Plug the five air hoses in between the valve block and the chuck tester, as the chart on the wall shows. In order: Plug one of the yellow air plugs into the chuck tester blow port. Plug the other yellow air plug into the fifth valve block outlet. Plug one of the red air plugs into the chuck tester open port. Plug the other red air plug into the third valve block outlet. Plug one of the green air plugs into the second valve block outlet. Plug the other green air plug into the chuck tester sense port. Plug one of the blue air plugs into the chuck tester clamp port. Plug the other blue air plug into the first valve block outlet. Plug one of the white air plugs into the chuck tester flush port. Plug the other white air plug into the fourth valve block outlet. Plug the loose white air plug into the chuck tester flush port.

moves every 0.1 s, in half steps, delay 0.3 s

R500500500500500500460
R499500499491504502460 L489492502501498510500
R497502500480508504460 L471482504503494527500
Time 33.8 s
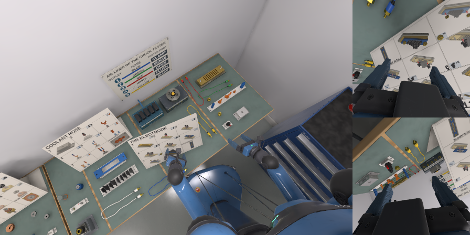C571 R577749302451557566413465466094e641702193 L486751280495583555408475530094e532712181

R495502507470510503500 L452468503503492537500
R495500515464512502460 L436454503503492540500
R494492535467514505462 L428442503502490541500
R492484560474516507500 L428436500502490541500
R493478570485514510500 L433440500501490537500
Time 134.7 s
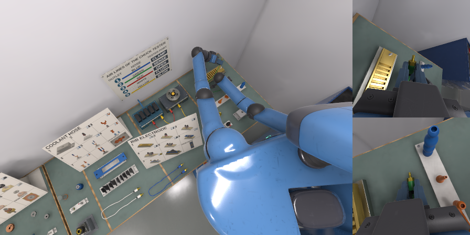C571 R590788413552582523540499409016e605727335 L568751438577562513555444438016e529708351

R517410515514484505500 L510464505492490495500
R527404522517476509500 L513448509494490496500
R530402528521470511500 L515438511494490494500
R534400530525466512500 L519434513494488494500
R536400532525464514500 L523432514492488493500
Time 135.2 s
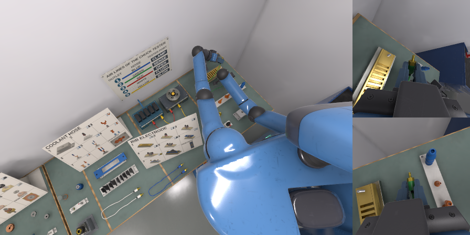C571 R592771416548582531547506412016e608732331 L569747439578561515557441443016e530710351

R540402529525462516500 L527432514490488495500
R544402525525460518500 L531432516490488497500
R547406519521464517500 L533434516492490497500
R549410515515470519500 L533436514492492499500
R545420513509478519500 L527446510492494501500
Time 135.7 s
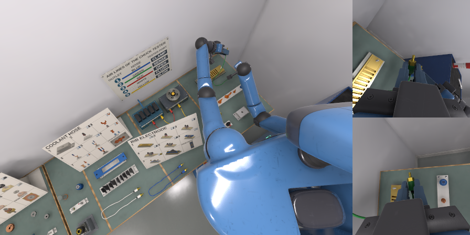C571 R601744424522577560570531436016e619740327 L575729443579558520560434454016e532706353

R539430511505482516500 L522454507492494501500
R526446508507480516500 L516466505492494501500
R514462505511478517500 L508478503492494501500
R506480502509486511500 L502490500496494500500
R502494500 L500496498
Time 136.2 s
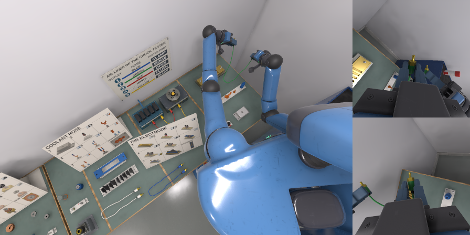C571 R614721428491569572577551461016e631739333 L583713447577560521563431464016e537696357

hold
hold
hold
hold
hold
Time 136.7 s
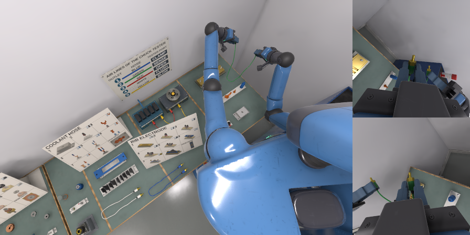C571 R616716429478564574576559472016e635739334 L584710447576561522565430469016e538695357

B499501501
L500498500 B497505503
B494511505
B491517508
B488522511
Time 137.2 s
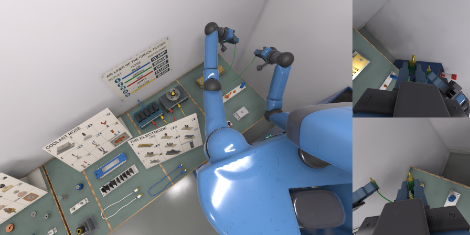C571 R615716429478564573576559472016e635739334 L584710447576561522565430469016e537695357

B485527514
B483532517
B480536519
B478539520
B476542522
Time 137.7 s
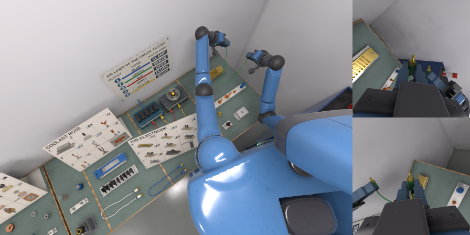C571 R599716423475564573577559474016e623739329 L568710441575561524566430472016e524695349

B475545524
B473548525
B472549526
B471550527
B472550527
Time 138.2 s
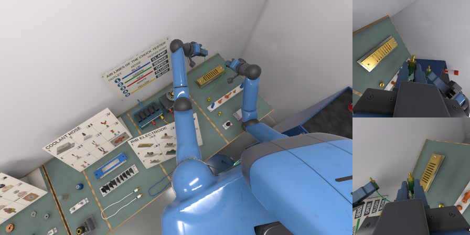C571 R564716408469564570579559481016e595739317 L531710423573561531568430477016e495695328

B472550526
B472549526
B473548525
B475545524
B476542522
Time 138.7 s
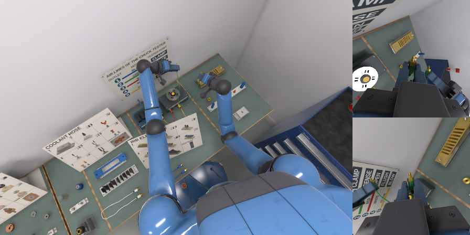C571 R522716386462564567580559489016e563739298 L488710397570561538570430484016e462695299

B478539520
B481535518
B483530516
B486526514
B489521512
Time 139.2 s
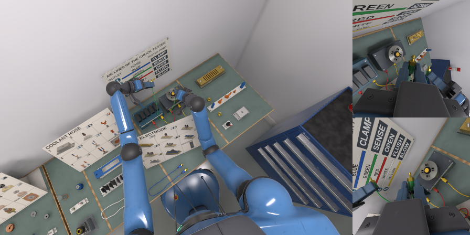C571 R488716363457564563581559496016e536739279 L452710371566561544571430490016e436695271

B492516508
B494510505
hold
hold
hold
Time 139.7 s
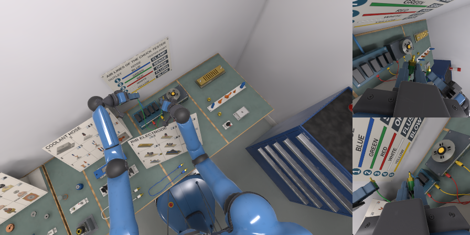C571 R470716349453564561581559500016e522739268 L434710355564561547571430494016e422695255

hold
hold
hold
hold
hold
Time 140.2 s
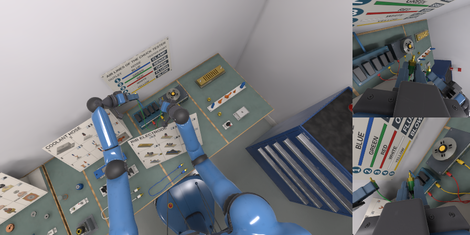C571 R469716349453564561581559500016e522739267 L434710355563561547571430494016e422695254

hold
hold
hold
hold
hold
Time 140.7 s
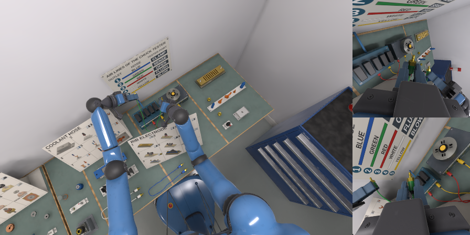C571 R469716348453564561581559500016e521739267 L433710354563561548571430494016e422695254

hold
hold
hold
R506504501493476497500 L500502496498500495500
R513510506489452495500 L499508488497500492500
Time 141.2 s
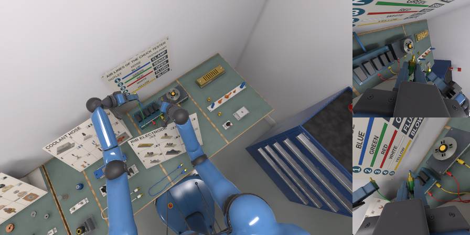C571 R469716348453564561581559500016e521739267 L433710354564561548571430494016e422695254

R529512524491444505500 L497520483498506495500
R543508540493444515500 L497530477500512496500
R559500558494448517500 L497542472499512497500
R570498572496452514500 L496552474499510497500
R571512570498458510500 L497568474494504493500
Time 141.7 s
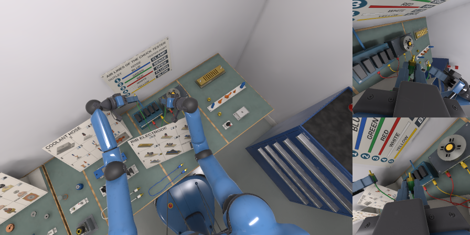C571 R473718352436567537576560524016e527736274 L432713351567559545568427493016e421696253

R566536557497466505500 L500580476492494488500
R549572527496476500500 L506592472491486487500
R530600496495484496500 L511598466487480485500
R514612475495492496500 L517598457487476485500
R507608466497496497500 L522596453487476485500
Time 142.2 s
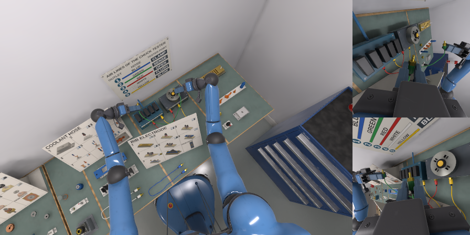C571 R491724369420560505554569548016e542720292 L432732345572555541563422495016e420706248

R502602461498498495500 L527598451487476485500
R499590464497498497500 L527598451489474486500
R496572470499496502500 L526594457490476489500
R496554476499494506500 L523588464492482490500
R498528486500494509500 L517576482496488494500
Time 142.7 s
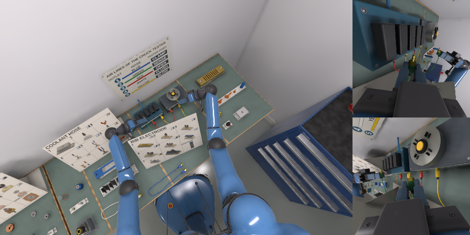C571 R494753362422563497554568550016e544728285 L438759332569551551549415518016e427732231

R498510495501496512500 L512572492
L506532505497498501500
L502510501
hold
hold
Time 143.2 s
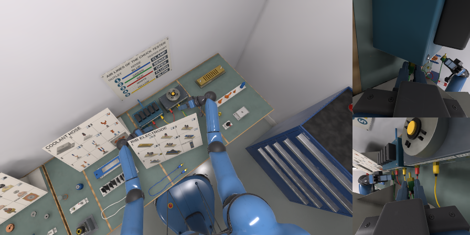C571 R493763357418557494546572552016e545732281 L443780327566549557541413528016e433742219

hold
hold
hold
R498500499
hold
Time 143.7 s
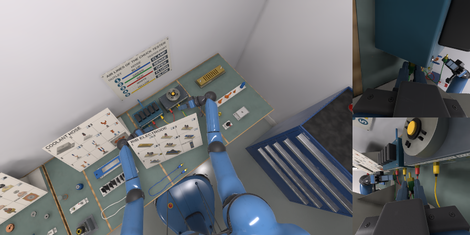C571 R493763357418557494546572552016e545732281 L443780327565550557541414529016e433742219

hold
hold
L498500504497510497500
L497500507494518495500
L493498510495512496500
L494498508
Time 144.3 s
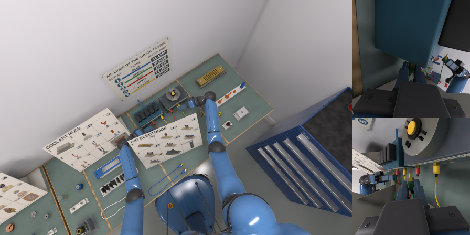C571 R493763357418557494546572552016e545732281 L443780327565550557541414529016e433742219

L494498508
L492498507
L494498508
hold
L498498504500500500500
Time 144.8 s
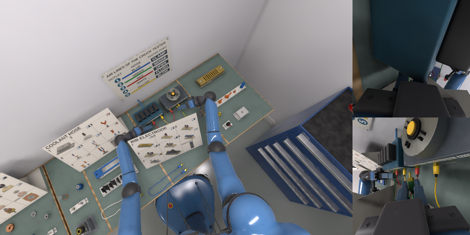C571 R492763357418557494546572552016e545732281 L442781329572549549541413528016e429736227

hold
hold
L496498509
L491498514
L490498517
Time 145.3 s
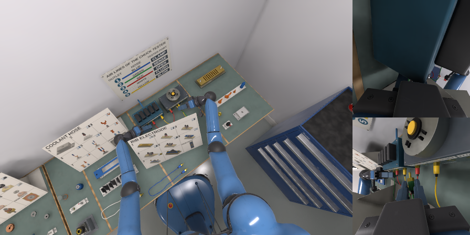C571 R493763357418557494546572552016e545732281 L441780329572550549541413528016e428734228

L489498519
L489500519
L489500519
hold
hold
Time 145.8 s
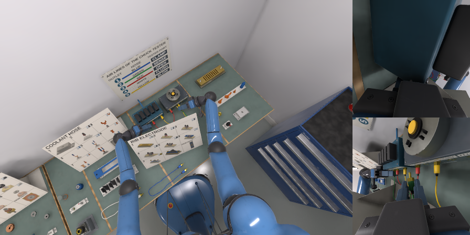C571 R493763357418557494546572552016e545732281 L440780331572550548541413528016e426731232

hold
L496500509
L499500502
L503498499
L504498495
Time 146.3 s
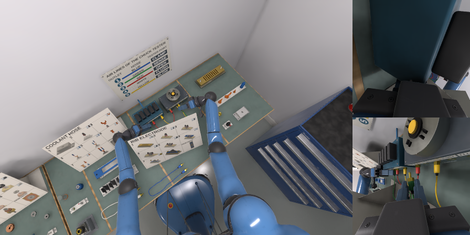C571 R493763357418557494546572552016e545732281 L440780331573549548541413528016e426729233

hold
hold
L501498498
L500498500500500500511
hold
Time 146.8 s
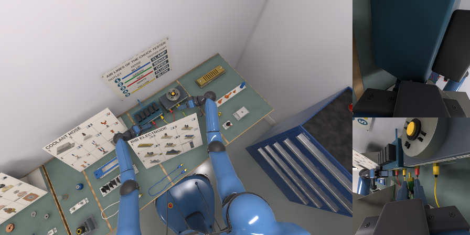C571 R492764358418557494546572552016e545732281 L440780331571550549541413528016e427733230

hold
hold
hold
hold
L500500500
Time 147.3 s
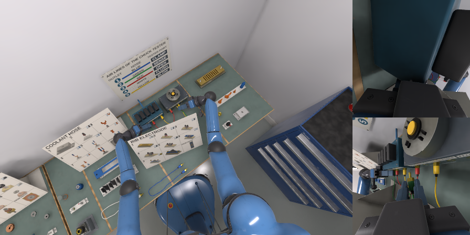C571 R493763357418557494546572552016e545732281 L440780331571550549541413528022e427732230

hold
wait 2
R502500501 L477484483
R504498502500504500500 L451470462
R512496503497508503500 L436472438499502502500
R522496506490510507500 L430476417497502501500
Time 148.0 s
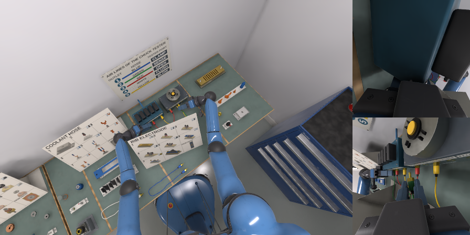C571 R493763357418557494546572552016e545732281 L440780331571550549541413528027e427732230

R527500508488510508500 L429474406497496503500
R530508507489510506500 L433468405496488505500
R530522507494510504500 L441456413495476506500
R526532505499510497500 L448442421494466508500
R523532508504510491500 L456434424496456509500
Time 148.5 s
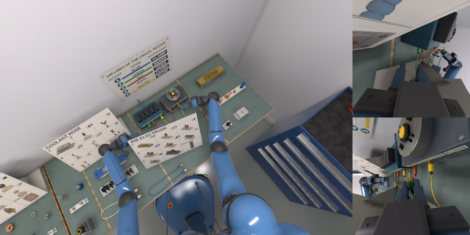C571 R498763359415553496547578543016e547732281 L421772310569552550542415531027e424742216

R517526515510510487500 L460432424498450510500
R511516523516508483500 L463432422499444511500
R507508528517508482500 L466434421501440512500
R503506528517508482500 L471444429502442510500
R502512525516506485500 L476454443503446508500
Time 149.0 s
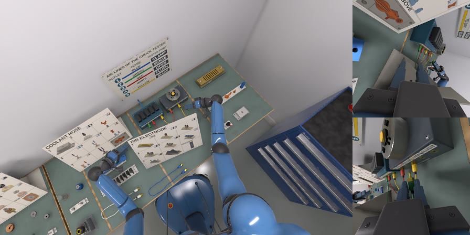C571 R504771362419558506555573541016e550734279 L408755288539560570533420550027e432752194

R495528520510504492500 L482470463506454505500
R491544511504502495500 L488486483507464503500
R493536506 L493496497504480502500
L497498501502492501500
hold
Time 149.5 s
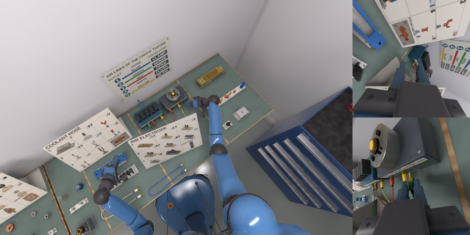C571 R504776369427566518566560546016e547735278 L402743272496559581512420559027e445757178

hold
hold
hold
R497500501502500501500
R496500505502502501500
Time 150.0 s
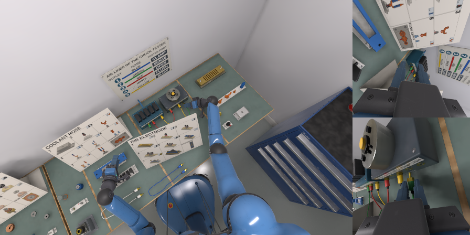C571 R503780369428567518566559546016e547735279 L401743272490557581509419558027e447757176

R494498508
R494498508
R494498508
R494500508
hold
